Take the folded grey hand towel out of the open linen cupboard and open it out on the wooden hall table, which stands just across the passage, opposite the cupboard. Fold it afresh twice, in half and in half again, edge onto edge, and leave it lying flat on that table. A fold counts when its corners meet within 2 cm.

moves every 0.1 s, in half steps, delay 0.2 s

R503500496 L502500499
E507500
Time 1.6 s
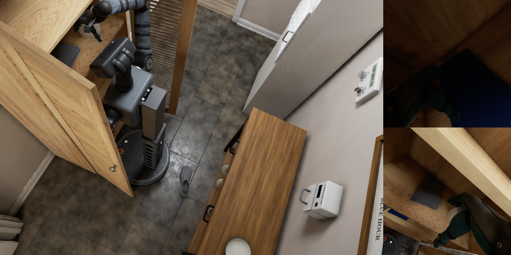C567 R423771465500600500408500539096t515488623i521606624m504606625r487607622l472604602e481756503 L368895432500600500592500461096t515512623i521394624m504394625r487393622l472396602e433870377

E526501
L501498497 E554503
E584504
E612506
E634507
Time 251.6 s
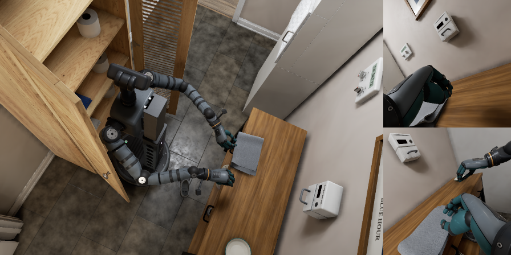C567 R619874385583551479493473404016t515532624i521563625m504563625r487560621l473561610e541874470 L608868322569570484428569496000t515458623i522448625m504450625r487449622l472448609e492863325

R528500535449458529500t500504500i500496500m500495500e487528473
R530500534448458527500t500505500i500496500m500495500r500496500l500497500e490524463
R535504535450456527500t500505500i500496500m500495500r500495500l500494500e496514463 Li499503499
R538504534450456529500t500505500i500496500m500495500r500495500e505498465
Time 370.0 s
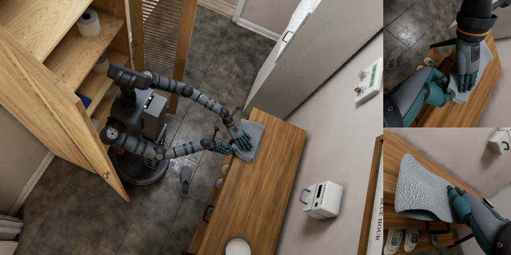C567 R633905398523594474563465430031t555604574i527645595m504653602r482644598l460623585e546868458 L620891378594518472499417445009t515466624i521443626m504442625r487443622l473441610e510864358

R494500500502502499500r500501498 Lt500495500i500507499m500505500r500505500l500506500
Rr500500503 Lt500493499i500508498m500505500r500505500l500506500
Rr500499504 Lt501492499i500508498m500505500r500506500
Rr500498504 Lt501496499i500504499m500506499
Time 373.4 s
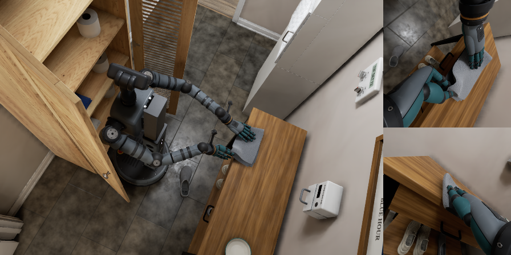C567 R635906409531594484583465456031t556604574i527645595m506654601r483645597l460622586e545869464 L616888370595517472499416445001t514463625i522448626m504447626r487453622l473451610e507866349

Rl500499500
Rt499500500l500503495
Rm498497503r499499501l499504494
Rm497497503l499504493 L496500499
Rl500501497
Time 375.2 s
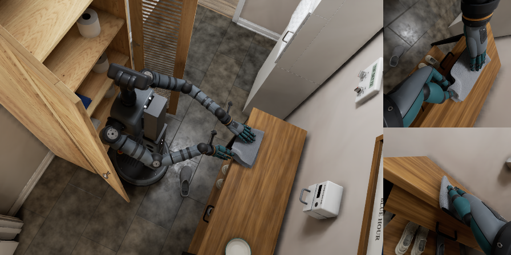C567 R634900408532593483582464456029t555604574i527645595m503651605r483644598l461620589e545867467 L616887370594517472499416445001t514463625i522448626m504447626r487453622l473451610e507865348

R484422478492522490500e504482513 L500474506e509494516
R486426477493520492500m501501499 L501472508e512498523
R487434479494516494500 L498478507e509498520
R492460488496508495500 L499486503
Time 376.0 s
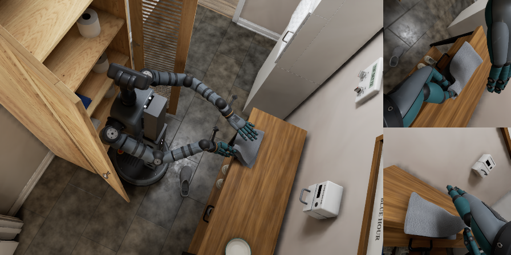C567 R630875401537587468566451443031t556604574i527645595m504653602r483645597l460621588e547861472 L617879372595517472499416445001t514463625i522448626m504447626r487453622l473451610e509864352

hold
R497500499
R497500497
R497500497
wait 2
Rt501500500i500498502
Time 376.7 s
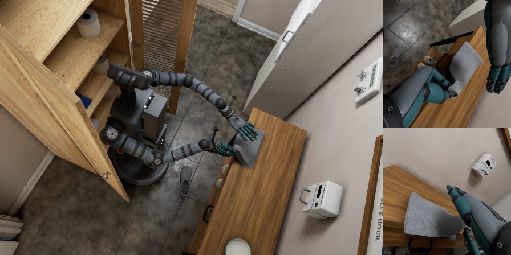C567 R630875401537587468566451443031t556604574i527645596m504653602r483645597l460621588e547861471 L617879372595517472499416445001t514463625i522448626m504447626r487453622l473451610e509864351

Rt509493504i499493507m500498502r500499500
Rt522467520i497483517m500490509r501494506l500502497
Rt514438538i496474521m500475518r502485513l503497504
Rt482414545i496473519m500461519r503478517l507493508
Rt443412532i497476514m500464514r504476515l510486513
Rt448444515r503483509
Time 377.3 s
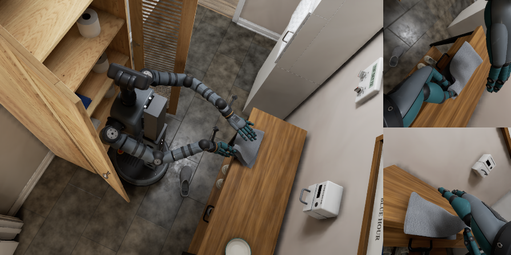C567 R630875401537587468566451443052t577564600i524625614m504637616r484635607l462619590e547861471 L617879372595517472499416445001t514463625i522448626m504447626r487453622l473451610e509864351

Rt463469500m500491502r502484507
Rt487487497l502497503
Rt493498499i500496501m500498500r500492503l501498502
R495500504509504495500t497503500i500494501m500494500r500492501l502496503
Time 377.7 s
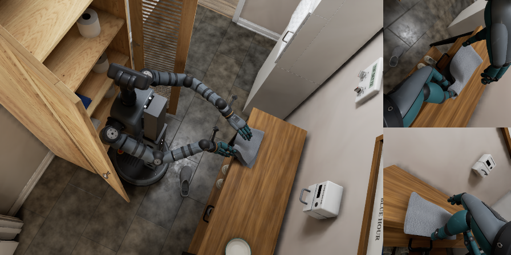C567 R630875401537587468566451443096t518491624i521606624m504607625r488609621l470605601e547861471 L617879372595517472499416445001t514463625i522448626m504447626r487453622l473451610e509864351

R494500513523508486500t498506501i500494501
R491498518529512480500m500495500
R491498518529514480500t500501501i500498501m499500500r500496500l500496502
R491500518528514483500t500505502i500496501m500499500
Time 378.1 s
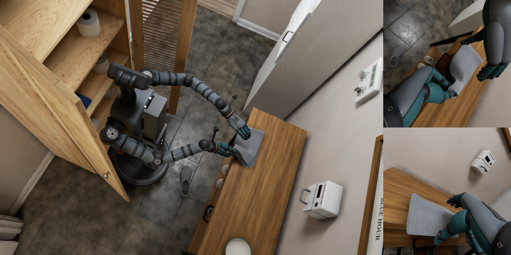C567 R630876403542588476560454435092t515493624i521600625m504602625r488602622l472602604e546860474 L617879372595517472499416445001t514463625i522448626m504447626r487453622l473451610e509864351

R490500516530512484500t499500500i500497500m500497500l500498501
R490500516530512484500t499501499m500496500r500498500l500499501
R492498515528514483500t500499499m500496500r500498500
R492498515529516484500m499500500r500498500l500498501e497500509
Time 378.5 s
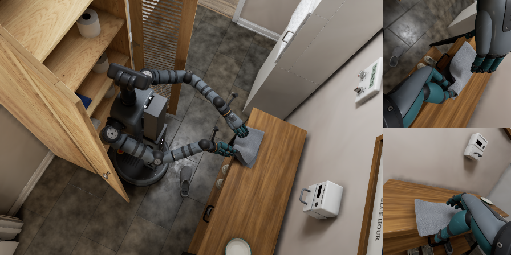C567 R629876407552585491547463420086t515497626i521596626m504599625r488599622l472599605e546858478 L617879372595517472499416445001t514463625i522448626m504447626r487453622l473451610e509864351

R492498515530514484500t500503501i500497500m500498500r500498500e498500507
R491502511530514484500t500502500i500499500m500498500e497502505
R491500511530514484500t500503500i500498500m500499500r500498500l500499500e495508504
R491500511529516484500t500497499r499500500e496508506
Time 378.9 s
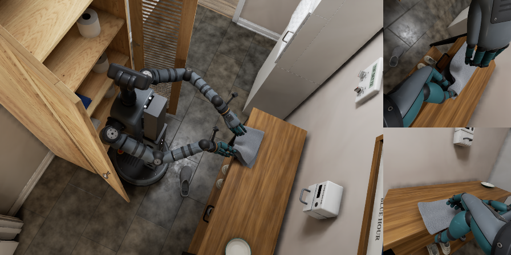C567 R628875411563578503533477409084t515497625i521595625m504597625r488596622l472596606e545858481 L617879372595517472499416445001t514463625i522448626m504447626r487453622l473451610e509864351

R491500511529516484500t500502499i500498500m500497500r500498500l500499501e497504505
R493502511529514484500t500502500i500498500m500498500r500498500e497502505
R492502509529516484500t500500499i500499500m500499500r501500500l499501500e497502505
R492504509531516486500t500501500m501500500r500498500e497502505
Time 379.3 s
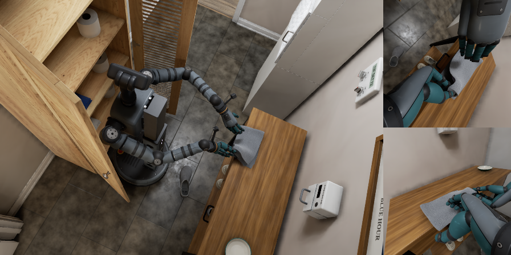C567 R627875414573568511520495402081t515499624i521593625m504595625r487595622l473594608e544859483 L617879372595517472499416445001t514463625i522448626m504447626r487453622l473451610e509864351

R492504509529516486500t500505500i500497500m500498500r500497500l500498501e499502503
R494504506529516486500t500504500i500498500m500497500e497502503
R494506506529516486500t500505500i500498500m500499500r500497500
R493506504529516486500t500501500m500499500r500499500e499500503
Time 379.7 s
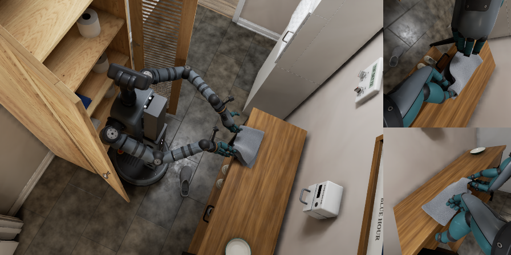C567 R627876417581556516508516402076t515502624i521591625m504593625r488592622l472593608e543859485 L617879372595517472499416445001t514463625i522448626m504447626r487453622l473451610e509864351

R495506504529518486500t500502500i500499500r500498500l500498501e497510499
R495506504529518486500t500507500i500496500m500497500
R492508502529518486500t500502500i500497500m500497500r500498500
R494508502529518486500t500503500m500499500e498504501
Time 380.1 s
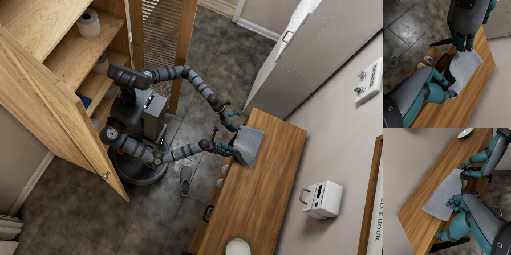C567 R626877418589543516498537407071t515505624i521590625m504592625r488590622l472592608e542860486 L617879372595517472499416445001t514463625i522448626m504447626r487453622l473451610e509864351

R494512502530518488500t500499500i500499500m500499500l500499500e499510496
R494514502530518488500t500499500m500497500r500498500e499506498
R494512500528518489500t499500500i500499500m500499500r500499500l500499500
R494514500528518489500t500501500r500498500l500499500
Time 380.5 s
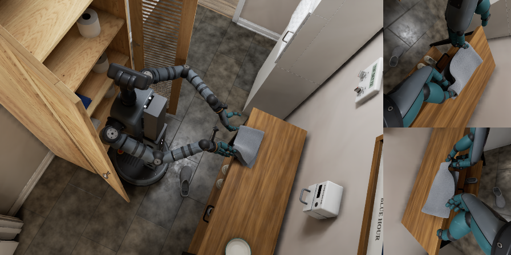C567 R626879419595531511491558419066t515508624i521587625m504590625r488589622l472590609e541860487 L617879372595517472499416445001t514463625i522448626m504447626r487453622l473451610e509864351

R496514499530518488500t500507500i500497500m500499500r500497500l500498500e499508496
R496516499530518488500t500501500i500498500m500496500e498512494
R496518499530520488500t500503500i500498500m500498500r500497500l500498500e499504498
R496516499529520491500t500499500r500499500e501500497
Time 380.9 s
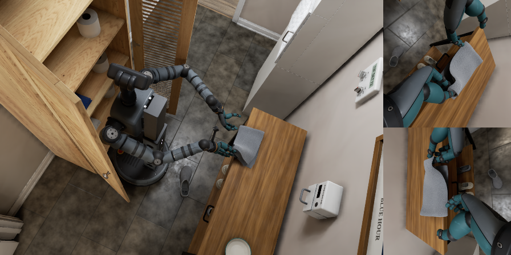C567 R625882418598520503486575436061t515511624i521585625m504588625r488586622l472588609e541861487 L617879372595517472499416445001t514463625i522448626m504447626r487453622l473451610e509864351

R496518499529518491500t500501500i500499500m500499500r500498500l500498500e500508494
R493520498529520491500t500505500i500497500m500498500e498512494
R494520500530520490500t500501500m500497500r500498500l500498500
R496520499530520490500t500503500i500498500m500499500
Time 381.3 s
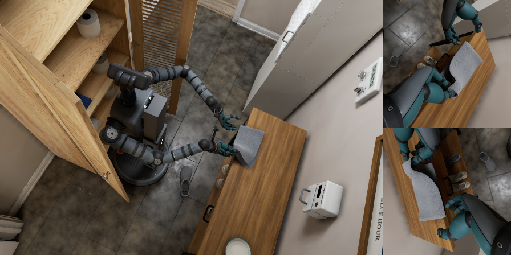C567 R625887418599512490484590459058t515512624i521584625m504585625r488583622l472585609e540862487 L617879372595517472499416445001t514463625i522448626m504447626r487453622l473451610e509864351

R496520499529520491500t500499500m500499500l500498500
R494522500529520491500t500501500i500499500r500498500e501506496
R494522500529520491500t500505500i500497500m500498500e498512494
R495516497520514496500t500511499i500494500m500497500e498510494
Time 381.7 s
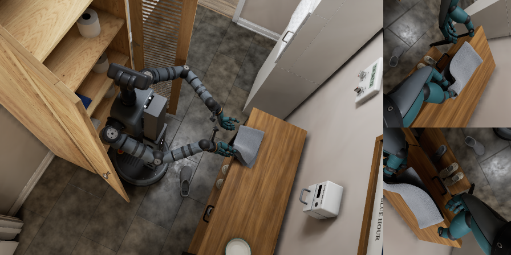C567 R624891417597509479487597480054t515514624i521582625m504584625r488582622l472583609e540862487 L617879372595517472499416445001t514463625i522448626m504447626r487453622l473451610e509864351

R497506499508506498500t500499500i500499500
R496500499i500501500
hold
R497498499m500499500
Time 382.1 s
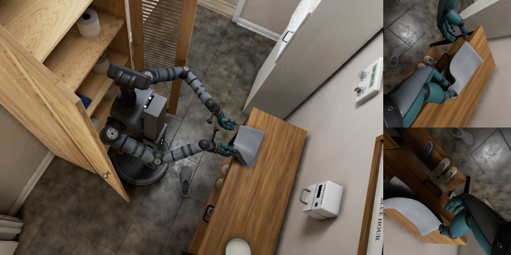C567 R624894417595508471489599493046t515519624i521578625m504581625r488581622l472583609e540864486 L617879372595517472499416445001t514463625i522448626m504447626r487453622l473451610e509864351

R506502498494504502500t500496500i500503500m500502500r500503500l500503500
R515506499487512506500t500498500i500501500m500501500r500501500l500501500
R525506500483516507500t500495500i500505500m500505500r500505500l500504500
R532504496483516506500t500496500
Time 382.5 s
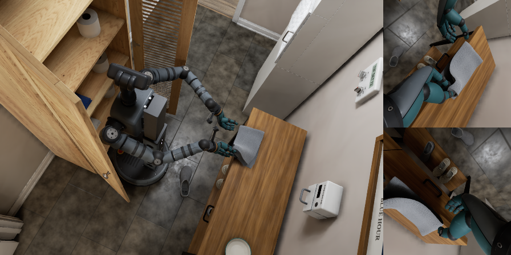C567 R625895417594509468487599490054t515513624i521581625m504581625r488582622l472584609e540863486 L617879372595517472499416445001t514463625i522448626m504447626r487453622l473451610e509864351

R533502491489510504500
R529500491496504501500t500501500i500499500m500499500r500499500l501499500
R522500491t500501500
R517502493
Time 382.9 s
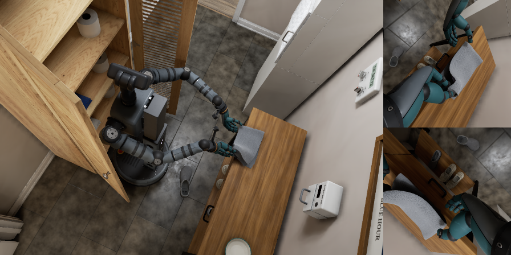C567 R633896415591509459482596481061t515509624i521585625m504585625r488586622l472587609e543863482 L617879372595517472499416445001t514463625i522448626m504447626r487453622l473451610e509864351

R509500495
hold
hold
Rt500501500i500499500m500499500r500499500l500498500
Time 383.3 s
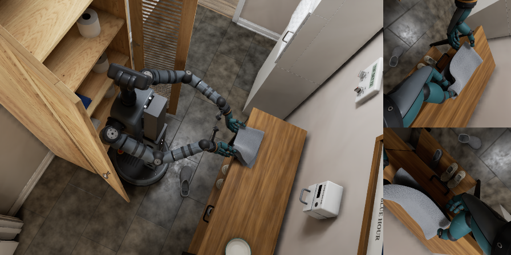C567 R636896414591509459482596481059t515510624i521583625m504584625r488584622l473586609e544862478 L617879372595517472499416445001t514463625i522448626m504447626r487453622l473451610e509864351

Rt500502500r500497500l500497500
Rt500507500i500497500m500498500
Rt500503500i500498500m500498500
Rt500505500i500497500r500496500l500497500
Rt500499500i500499500r500499500l500499500
Rt500501500r500498500l500498500
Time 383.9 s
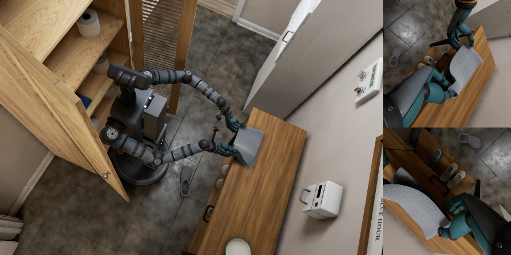C567 R636896414591509459482597481051t515515624i521580625m504581626r488580622l473581609e544863478 L617879372595517472499416445001t514463625i522448626m504447626r487453622l473451610e509864351

Rt500506500i500497500m500497500
Rt500501500i500498500
Rt500504500i500497500
Rt499500500i500499500r500499500l500499500
Rt500501500r500496500l500497500
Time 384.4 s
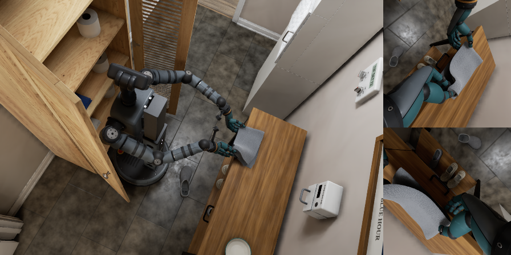C567 R636896414591509459482597481045t515518624i521577625m504579626r488579622l473580609e544863478 L617879372595517472499416445001t514463625i522448626m504447626r487453622l473451610e509864351

Rt500505499i500497499m500497499
Rt500501500i500498500m500496500
Rt500504500i500498500m500498500r500497500l500496500
Rt500498500i500500501r500499500l500499500
Rt500499500m499500500r500498500l500498500
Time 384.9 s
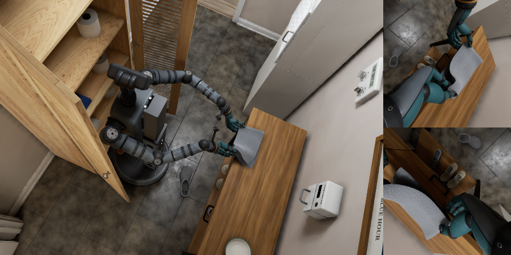C567 R636896414591509459482597481040t515521624i521575626m504576625r488574622l473576609e544863478 L617879372595517472499416445001t514463625i522448626m504447626r487453622l473451610e509864351

Rt500504499i500497499m500498499r500496500l500496500
Rt500501500i500497500m500497500r500499500l500499500
Rt500504500i500496500m500499500r499496500l500496500
Rt500498500i500501500r499500500l500501500
Rt500499500i501500500m500499500r500501500l500502500
